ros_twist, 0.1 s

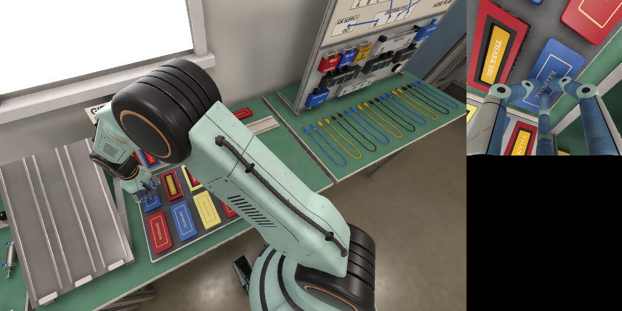R 432 325 862, 1 1 -100, 4 100 1, 17, tips 0 -16 146, 15 8 146, -15 8 146. Base. Head -28 56. Camera 35 176 1516, 49 -26 -83, -47 -88 0

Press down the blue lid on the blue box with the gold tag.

twist: {linear: {x: -0.005, y: -0.001, z: -0.014}, angular: {x: 0.00, y: 0.00, z: 0.00}}
gripper: {position: 0.011}
thumb: {thumb_x: 0.000, thumb_y: 0.020, thumb_z: -0.003}
index: {index_x: -0.012, index_y: -0.009, index_z: -0.007}
middle: {middle_x: 0.000, middle_y: 0.000, middle_z: 0.000}
cmd_vel: {linear: {x: 0.000, y: 0.000}, angular: {z: 0.00}}
head: {pan: 0.00, tilt: 0.00}
